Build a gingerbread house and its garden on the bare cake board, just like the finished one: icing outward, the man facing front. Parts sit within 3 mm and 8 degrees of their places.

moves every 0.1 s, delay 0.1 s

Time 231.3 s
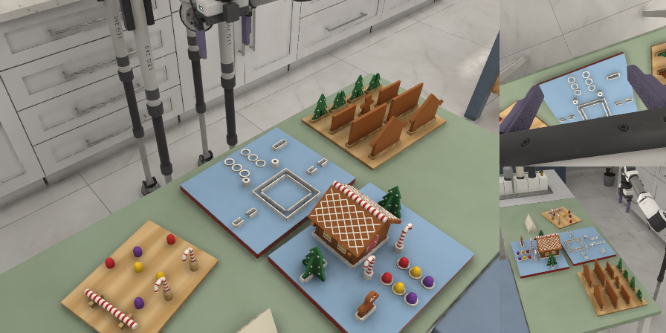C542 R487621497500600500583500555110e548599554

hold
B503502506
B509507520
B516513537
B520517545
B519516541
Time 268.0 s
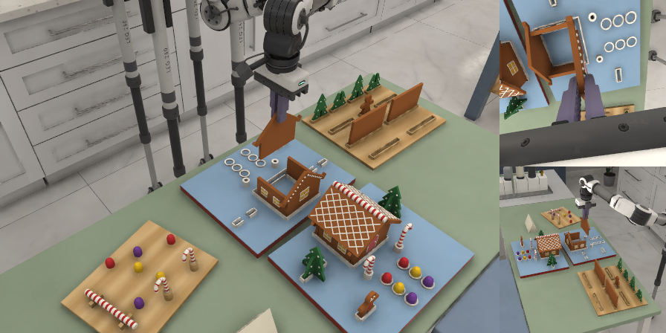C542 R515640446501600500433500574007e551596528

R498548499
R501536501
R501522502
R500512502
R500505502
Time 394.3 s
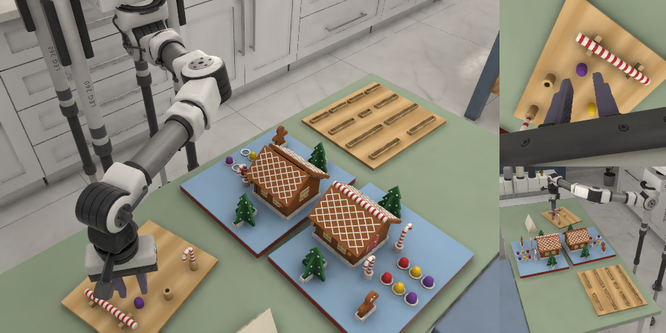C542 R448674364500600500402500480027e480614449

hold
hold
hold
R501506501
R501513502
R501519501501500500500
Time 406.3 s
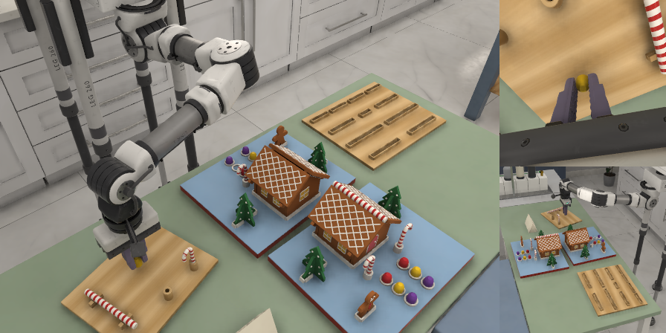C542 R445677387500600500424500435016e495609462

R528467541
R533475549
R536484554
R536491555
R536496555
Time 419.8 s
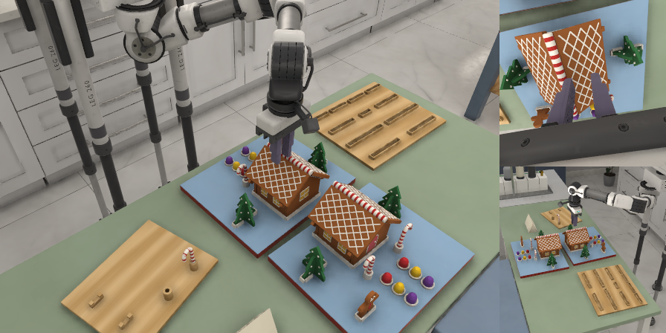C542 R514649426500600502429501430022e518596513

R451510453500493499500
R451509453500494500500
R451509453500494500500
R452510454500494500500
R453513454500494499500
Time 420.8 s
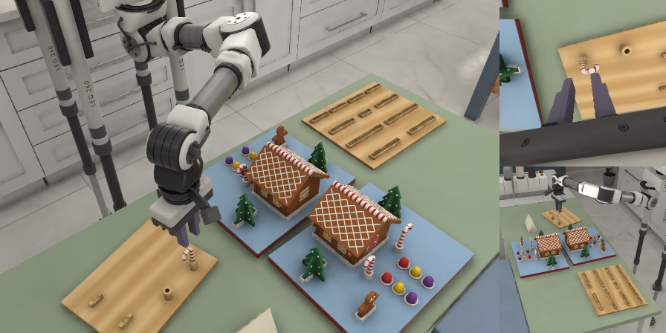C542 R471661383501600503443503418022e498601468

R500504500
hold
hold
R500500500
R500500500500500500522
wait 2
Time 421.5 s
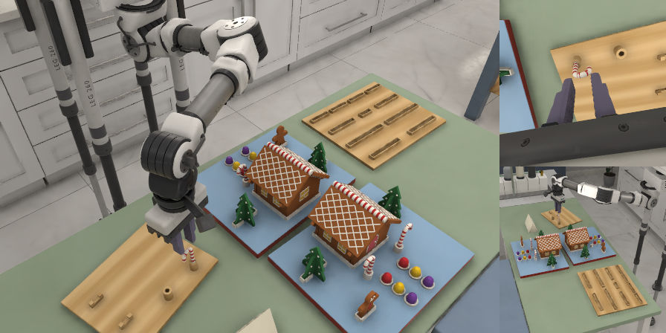C542 R470663383501600502443502418022e498602468

hold
hold
hold
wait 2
R502507500500499500500e500507500
R503515501500498499500
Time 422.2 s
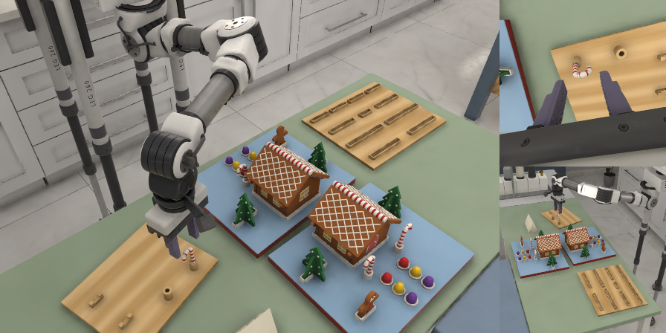C542 R470663383501600502444502418044e498603468

R504522501500498499500
R502521501
R501518500
R500512499
R500506499
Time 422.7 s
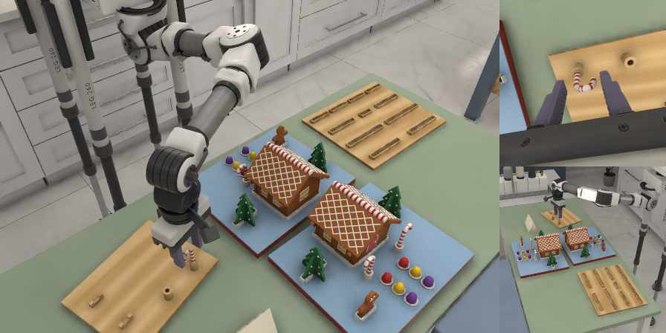C542 R472672383502600502445503416044e499607468

hold
hold
R500500500500500500460
R500500500500500500460
R500500500500500500460
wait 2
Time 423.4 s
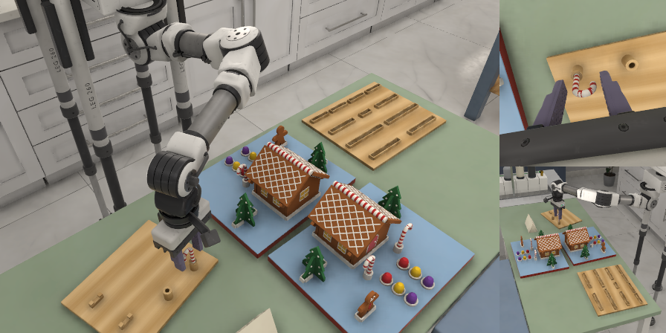C542 R472673383502600502445503416041e499607468

R500500500500500500467
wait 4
R500499500
R499497499501500500500
R499492499
R500488500
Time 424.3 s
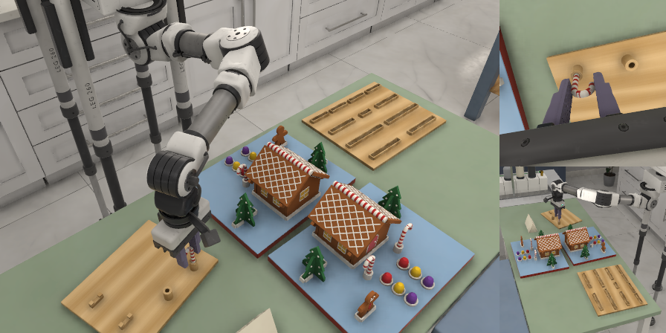C542 R471672383502600503445503416029e499607467

R500490500
hold
hold
hold
R500491500
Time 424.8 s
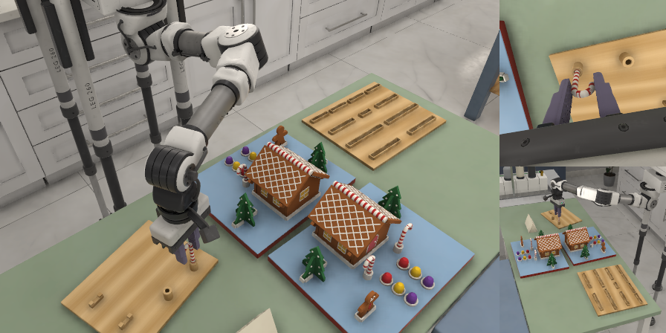C542 R472669383502600503445504416029e498606467

R501480501500502500500
R506470510500512501500
R512469521500524501500
R518474530500536501500
R520482535501543501500
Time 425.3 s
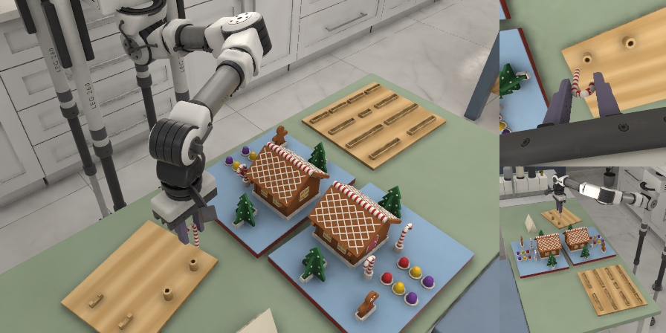C542 R476657390502600502423503436029e503600475

R522485537501546502500
R523485538501546502500
R524485539501547502500
R524487540500547501500
R525488539500547501500
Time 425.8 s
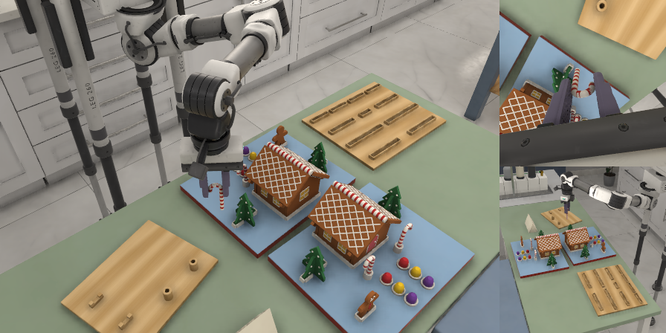C542 R487649409501600501401501513029e514600495

R524488538500546501500
R523487538501547501500
R522486539500547501500
R523486539500547501500e507502540
R524487538500546500500e504499541
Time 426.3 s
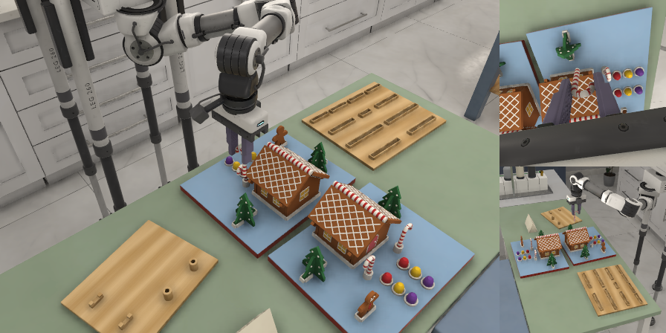C542 R498643427500600500436500576029e519604511

R524486538500546500500e500492542
R523485538499547501500e499495541
R524483538499547501500e496492541
R524485538499547500500e496498538
R523487538499547499500e493495537
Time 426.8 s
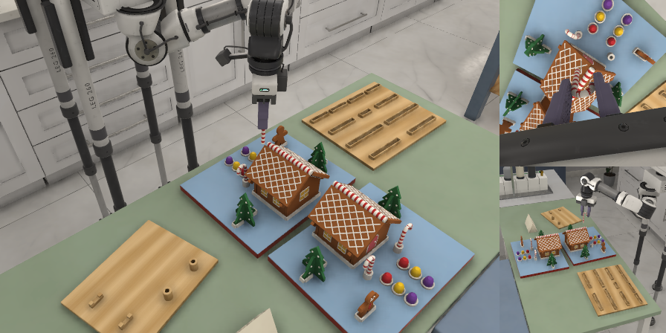C542 R510636447499600498512502599029e519602532

R522493536499546500500e493499536
R519514531499539500500e493503534
R515539524500531500500e498518529
R507558516500519500500e502529522
R501563508500509500500
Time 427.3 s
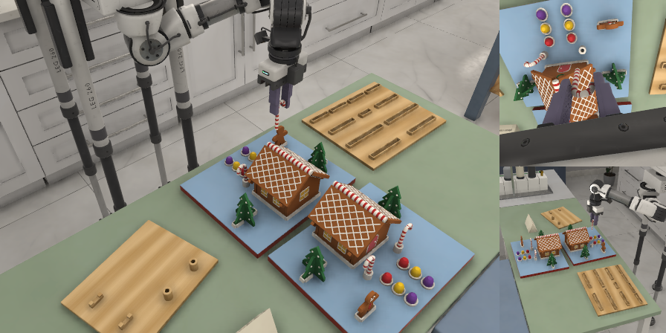C542 R520646463497600498572503569029e517607552

R498554503
R499541500
R500525499
R500513499
R500504499
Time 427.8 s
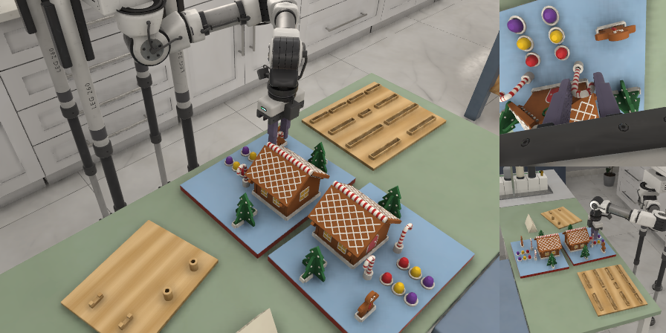C542 R519665464498600498574503567029e518617554

hold
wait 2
R500501500
R501502499499500499500
R501503498
R501504498
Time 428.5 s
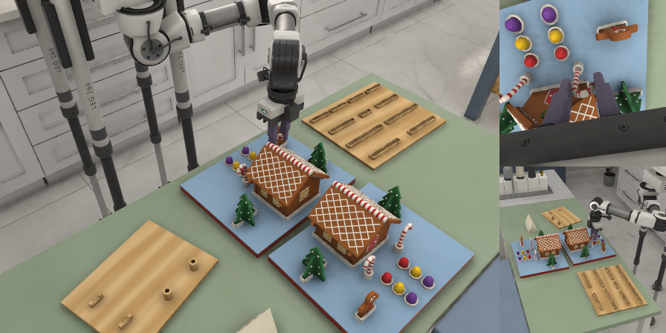C542 R520666463498600497574503567029e519617554

R500504499499500500500
R500504500
R500505500
R500507500
R500508499
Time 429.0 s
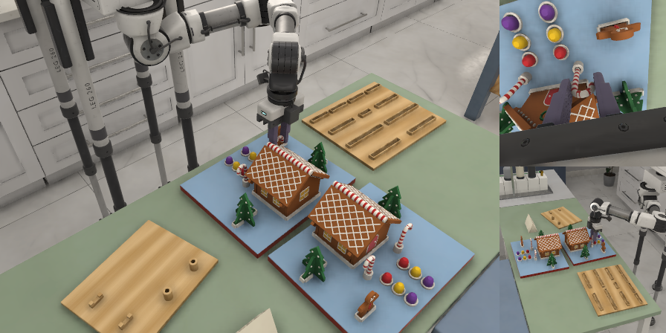C542 R520668463498600496574504567029e519619555

R500506499
R500504499
R500504499
R500503499
R500502499
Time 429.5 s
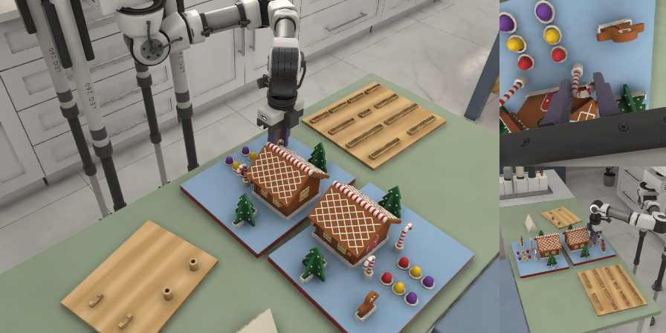C542 R520671463499600497574503567029e519620555

hold
hold
R500500499500500500515
R500500499500500500513
hold
hold
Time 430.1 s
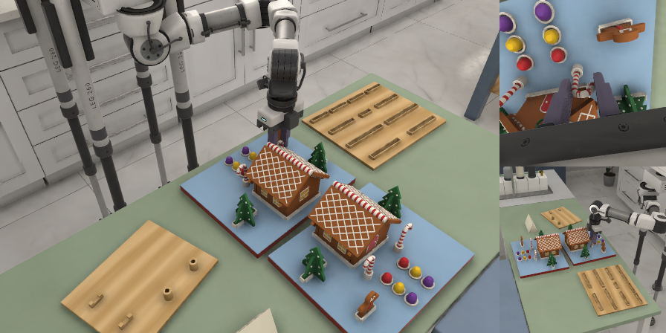C542 R520671463499600497574503567036e519620554

hold
hold
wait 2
R500492500
R500481500
R501465500
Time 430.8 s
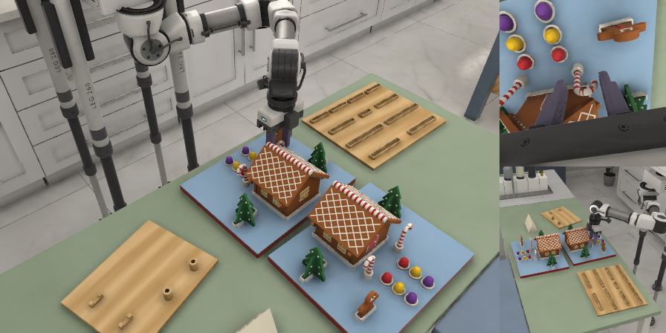C542 R520669463499600497574503567042e519618554

R502454500
R504448499501500499500
R506450497502500499500
R506461497503500499500
R504475497
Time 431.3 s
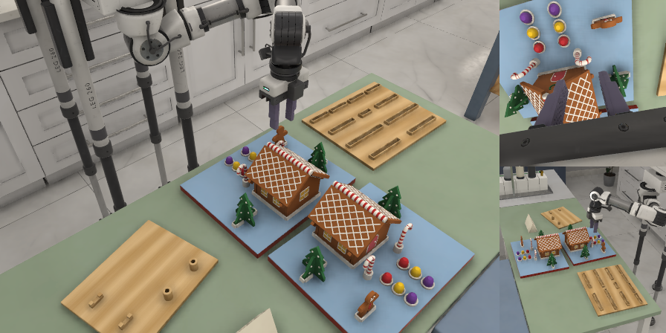C542 R522646462500600498574502567042e517606550

R502489499
hold
hold
hold
R500500500
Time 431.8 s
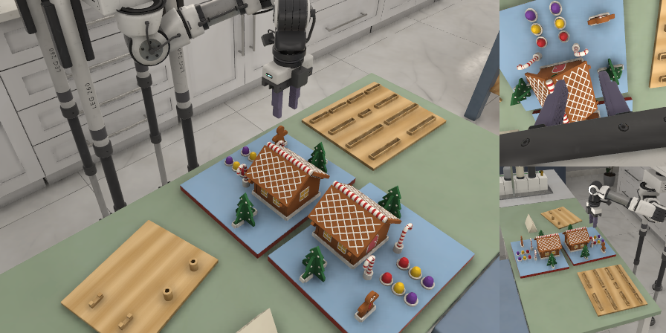C542 R522641461500600499574500567042e517604549

hold
hold
hold
hold
hold
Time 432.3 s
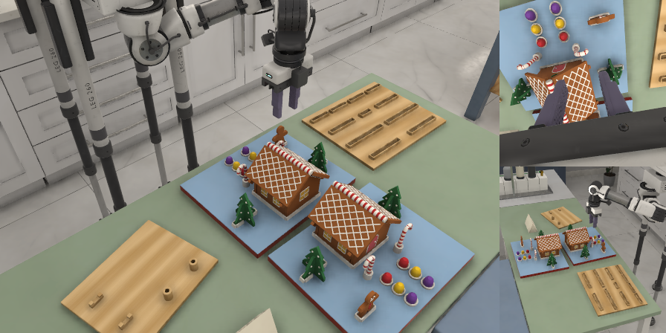C542 R522641461500600499574500567042e517604549

done
